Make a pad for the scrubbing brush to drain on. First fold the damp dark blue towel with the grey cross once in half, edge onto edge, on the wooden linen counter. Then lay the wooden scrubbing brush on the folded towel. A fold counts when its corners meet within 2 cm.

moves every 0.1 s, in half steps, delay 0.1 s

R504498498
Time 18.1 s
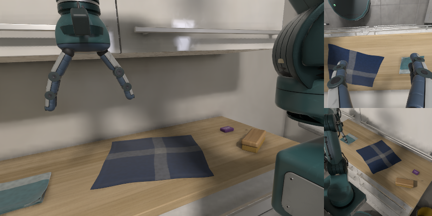C514 R471509329500600500408500460106t500437622i510562623m490562623e526441312

R504502498
R502510499e496514500
R503522501e496528500
R504534500e497538499
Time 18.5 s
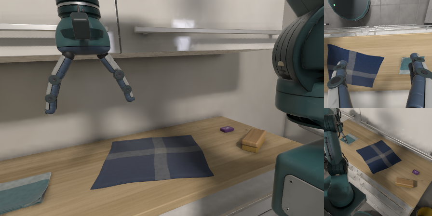C514 R471512329500600500409500460106t500437622i510562623m490562623e526444312

R504544498e497542499
R504552498e494544501
R504548498e496544500
R502542499e496544500
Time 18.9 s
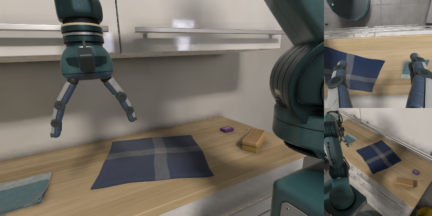C514 R471522329500600500409500460106t500437622i510562623m490562623e526452312

R503538501e497544499
R503540501e497544499
R504540498e497544499
R504542498e497544499
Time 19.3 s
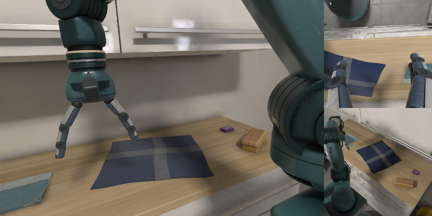C514 R471532329500600500409500460106t500437622i510562623m490562623e526462312

R502540499e496544500
R502540499e496544500
R504538500e497544499
R504540500e497544499
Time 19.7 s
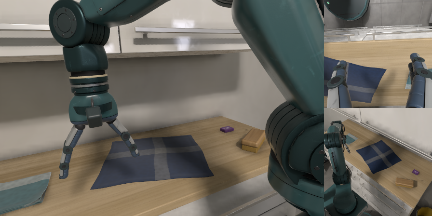C514 R471541329500600500409500460106t500437622i510562623m490562623e526471312

R502542499e496544500
R502542499e496544500
R502540499e497544499
R504534498e499542498
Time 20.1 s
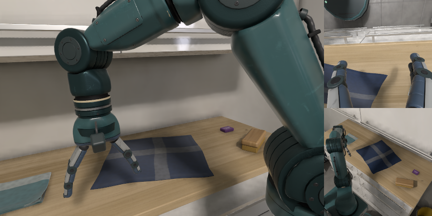C514 R471550329500600500408500460106t500437622i510562623m490562623e525480312

R504524498e499538498
R503512501e499524498
R503502501
hold
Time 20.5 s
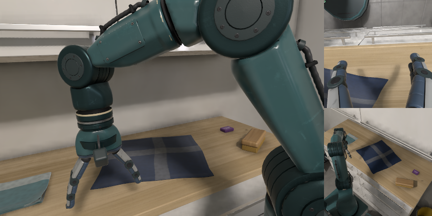C514 R471553329500600500408500460106t500437622i510562623m490562623e526485312

R504500498
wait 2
R502498499
Re499512498
Re499522498
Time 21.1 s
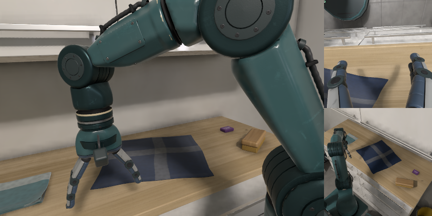C514 R471553329500600500409500460106t500437622i510562623m490562623e526486312

Re502530499
Re502530499
Re499528498
R504500500
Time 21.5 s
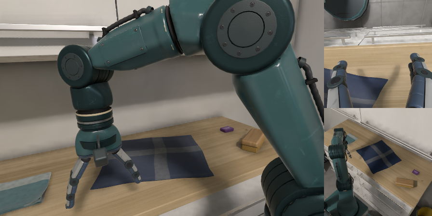C514 R471553329500600500409500460106t500437622i510562623m490562623e527492312

hold
R502500499
R502500499
hold
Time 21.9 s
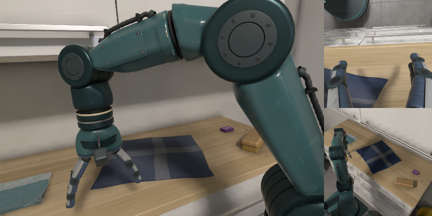C514 R471553329500600500408500460106t500437622i510562623m490562623e527492312

hold
R500500504500506500500t500508500i500492500m500492500
R497502513500512500500t500512500i500488500m500488500
R493506526500522500500t500511500i500489500m500489500
R486508538501534502500t500509499i500490499m500490499
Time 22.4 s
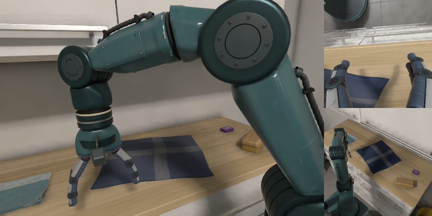C514 R470554331501600500406500465093t500445623i510553624m490553624e525493313

R478512551501546502500t500507499i500491499m500491499
R475516562500556500500t500506500i500496500m500496500
R471520572500566500500t500503500
R469522578501572502500t500503501i500493500m500493500
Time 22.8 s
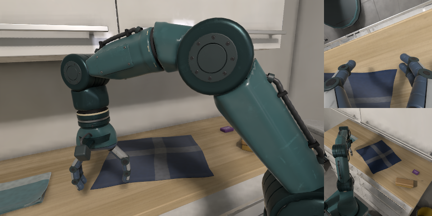C514 R465557342501600500400501502077t500454622i510545623m490545623e517499321

R471526572501570502500t500499500i500497500m500497500
R475528566501564502500t500501500i500499500m500499500
R478524554501552502500t500513499i500492500m500492500
R483518542501540502500t500502500i500501500m500501500
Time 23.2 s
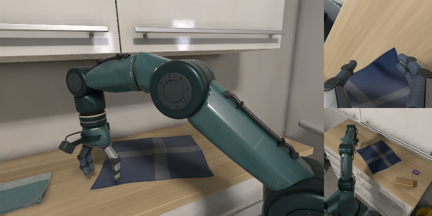C514 R458563358500600499413501550073t500455623i510542623m490542623e508511331

R490512525501526502500e478550522
R496508515501516502500t500495500e487536513
Re492518506
hold
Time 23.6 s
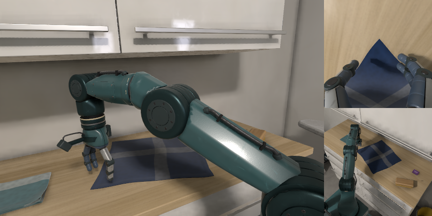C514 R456565363500600500424500564070t500457623i510542623m490542623e506519335

R504498498500500500500
hold
R504500498
hold
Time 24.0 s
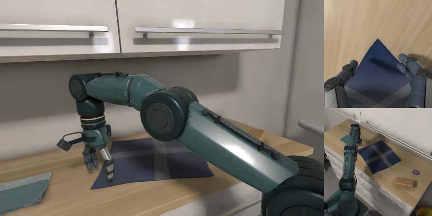C514 R455565363500600499424500565071t500457622i510542623m490542623e505519335

R503508496500502500500
R502518495
R501524493500502500500
R502524495503504501500
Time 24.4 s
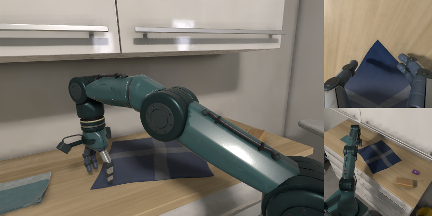C514 R455568363500600499424501565071t500456622i510542623m490542623e505519334

R503522496
R503516496
R504508500
hold
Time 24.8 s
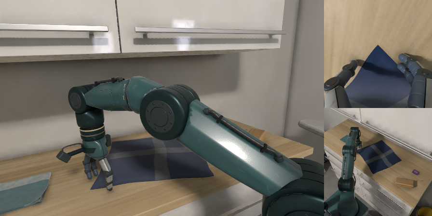C514 R455572362500600500425500567071t500456622i510542623m490542623e505517333

hold
hold
R504504498
R504506498
R504508498
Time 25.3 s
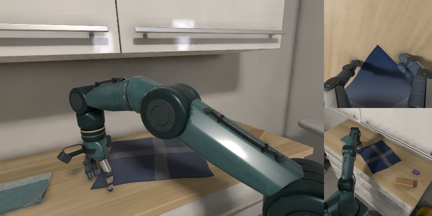C514 R455573362499600501425499567071t500457622i510542623m490542623e506517333

hold
hold
R502502499
R502498499
hold
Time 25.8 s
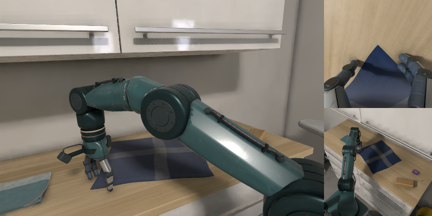C514 R455572362500600501425499567071t500456622i510542623m490542623e505518333

R504498498i500501500m500501500
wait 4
R505498497
R507496496
hold
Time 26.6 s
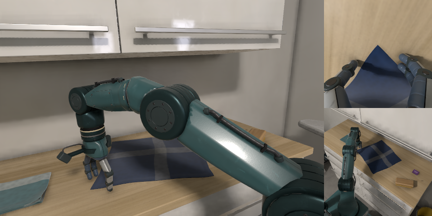C514 R455572362500600500425500567072t500456622i510543623m490543623e506517333

hold
R504500498
hold
Rt500505500i500495500m500495500
hold
Ri500495500m500495500
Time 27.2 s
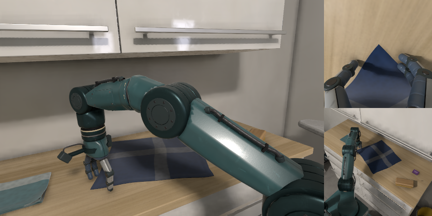C514 R455572362500600500425500567066t500460622i510540623m490540623e506517333

Ri500495500m500495500
Rt500501500i500495500m500495500
Rt500501500i500495500m500495500
Rt500502500i500495500m500495500
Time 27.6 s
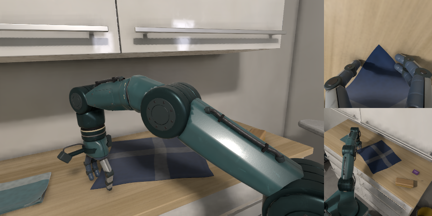C514 R455572362500600500425500567059t500461622i510535623m490535623e506517333

Rt500503500i500495500m500495500
Rt500504500i500495500m500495500
Rt500504500i500495500m500495500
Rt500505500i500495500m500495500
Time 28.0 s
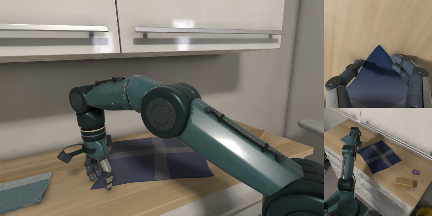C514 R455572362500600500425500567051t500465622i510529623m490531623e506517333

Rt500505500i500495500m500495500
Rt500505500i500495500m500495500
Rt500505500i500495500m500495500
Rt500505500i500495500m500495500
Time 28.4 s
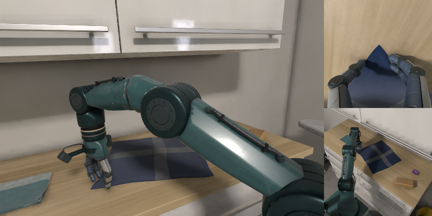C514 R455572362500600500425500567041t500471622i510524623m490527623e506517333

Rt500505500i500495500m500495500
Rt500505500i500495500m500494500
Rt500505500i500495500m500494500
Rt500506500i500495500m500494500
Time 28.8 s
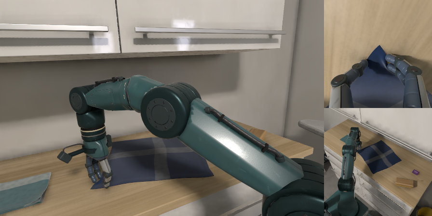C514 R455572362500600500425500567029t500476622i510518623m490522624e506517333

Rt500506500i500495500m500494500
Rt500506500i500495500m500494500
Rt500506500i500495500m500494500
Rt500506500i500495500m500494500
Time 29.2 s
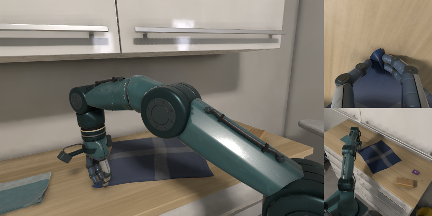C514 R455572362500600500425500567017t500483623i510513623m490516624e506517333

Rt500506500i500495500m500494500
Rt500506500i500495500m500493500
Rt500506500i500495500m500493500
Rt500506500i500494500m500493500
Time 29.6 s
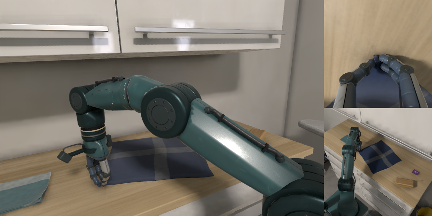C514 R455572362500600500425500567005t500489623i510507623m490510624e506517333

Rt500506500i500494500m500493499
Rt500507500i500494500m500492499
Rt500507499i500494499m500492499
Rt500506498i500495498m500495498
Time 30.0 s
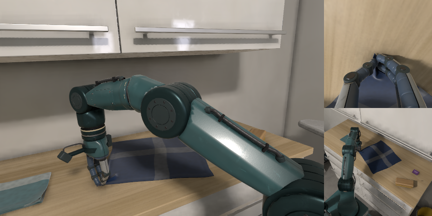C514 R456572362500600500425500567000t500493624i510504625m490505625e506517333

Rt500512494i500490495m500490495
Rt500517491i500486493m500486493
Rt500518491i500485493m500486493
Rm500486493
hold
Rt500517491
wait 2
R503494505502504504500
R502486513504510507500
R501472524508520512500
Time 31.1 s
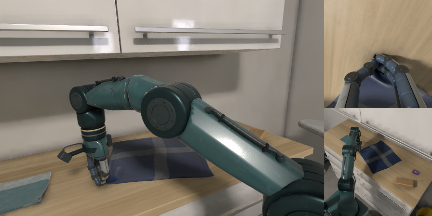C514 R455571363499600501427498568000t500494623i510503624m490503624e507516333

R499458534511530517500
R500452545515536522500
R499456547515536522500
R500472531510524515500
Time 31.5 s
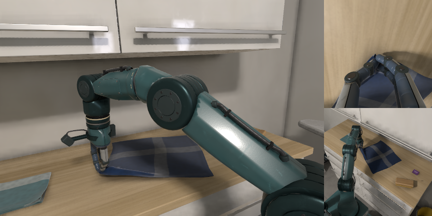C514 R454563371487598511445483582000t500494623i510503624m490503624e510512333

hold
hold
R502498499
hold
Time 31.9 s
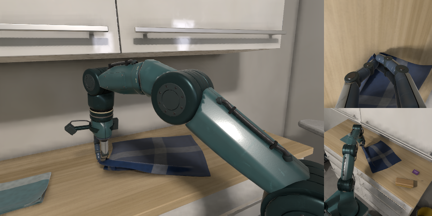C514 R454561374483597515452479585000t500494623i510503624m490503624e511511333

hold
hold
R502488526503522514500
R497478557506544530500
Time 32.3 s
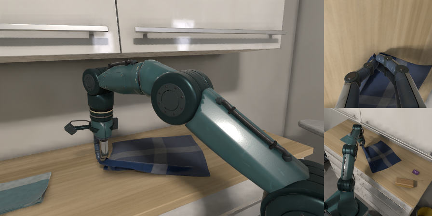C514 R453560377481597517458476588000t500494623i510503624m490503624e512511334

R495478576508556538500
R494482581507560541500
R493488584504558545500
R494496581501552547500
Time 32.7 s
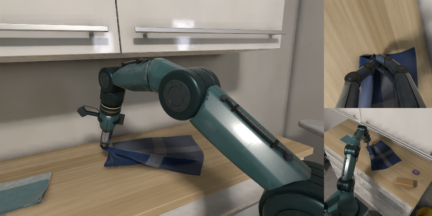C514 R451556394463587532506468594000t500494623i510503624m490503624e515511337

R495504576500548545500
R494510570499544543500
R494514556497534535500
R497516544497526526500
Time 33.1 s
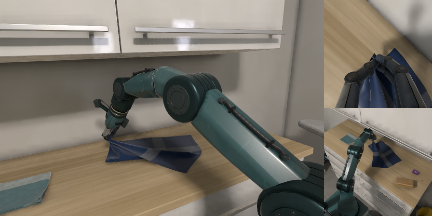C514 R449558410451575544544477587000t500494623i510503624m490503624e516514342

R497520539495522521500
R496526538493520517500
R496530538492518515500
R499532534492516515500
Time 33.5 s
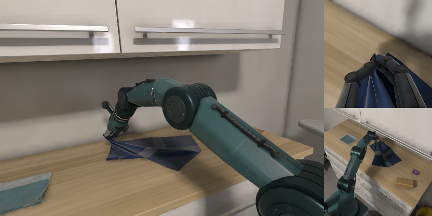C514 R447564418449571548559489580000t500494623i510503624m490503624e515521348

R500526527493512513500
R501518520496508506500
R500514513499504503500
R501512511
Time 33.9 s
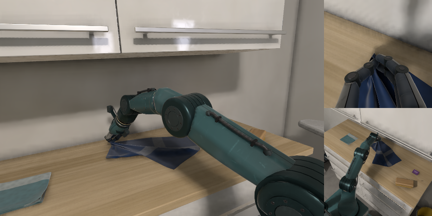C514 R447569423448570549565495576000t500494623i510503624m490503624e514526352

R503506505
R503502501
hold
hold
hold
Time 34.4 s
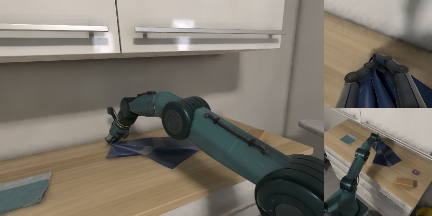C514 R447570424448570549565495576000t500494623i510503624m490503624e514528353

Ri500486493
Rt500509494i500493495m500494496
Rt500496498i500506498m500506499
Rt500487499i500515499m500515499
Rt500485500i500516500m500516500
hold
Rt500495500i500506500m500506500
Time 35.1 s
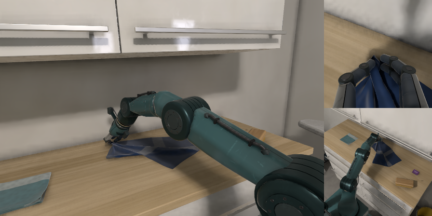C514 R447570424448570549565495576019t500483622i510516623m490516623e514528353

hold
hold
hold
R508490494499498498500t500491500i500509500m500509500
R515480490501496497500t500483500i500517500m500517500
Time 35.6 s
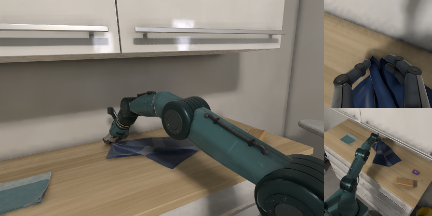C514 R447570424448570549565495576025t500480622i510519623m490519623e515527353

R525468483502494495500t500478500i500522500m500522500e508474480
R531462478503492492500
R533470477505484487500
R534482479508474480500
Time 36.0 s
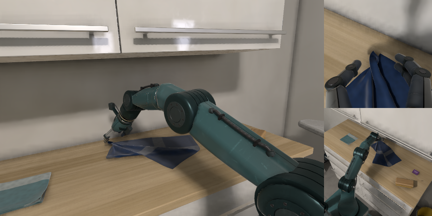C514 R451563421449572547560490580067t500459622i510540624m490540623e517520348

R540490473508460471500
R549494464511448463500
R558494460513440458500
R563494455514436455500
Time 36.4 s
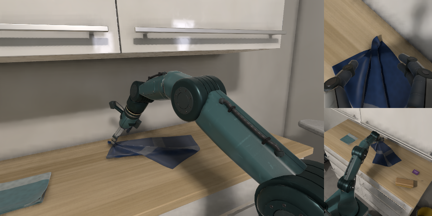C514 R461562415453580537527473592071t500457622i510542623m490542623e522512346

R566494454514434453500
R566496454514434453500
R565498455512432456500
R565502455508430458500
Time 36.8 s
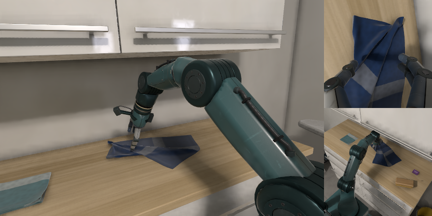C514 R474561405466590527471463588071t500457622i510542623m490542623e527505341

R565504455502426463500
R565506456497424468500
R565508456495424471500e514488493
R565510455493424472500
